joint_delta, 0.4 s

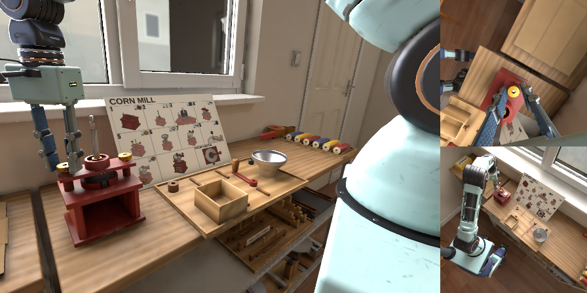R joints 0 42 20 84 -16 57 -94, 584 125 170, 0 0 -100, 89 46 0, 36. Torso joints 331. Base. Camera 101 312 358, 49 -81 -32, -84 -53 5

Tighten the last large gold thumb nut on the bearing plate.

R562519599499418515072500 T499 B500500500
